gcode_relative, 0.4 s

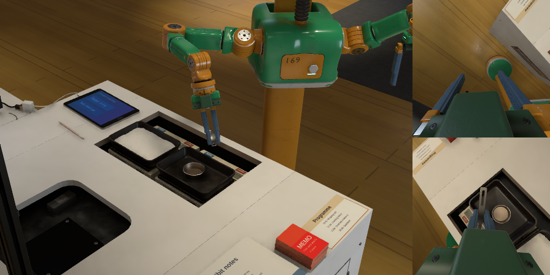R 351 -292 99, 42 17 -89, 2 -98 -17, 13. L 346 252 278, 0 0 -100, 0 -100 0, 80. Camera 1636 -382 953, -83 4 -55, 5 100 0

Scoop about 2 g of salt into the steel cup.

T1 G91 G1 X-22.2 Y-42.9 Z0.1 A5.6 B-5.1 C-10.5 S8.3
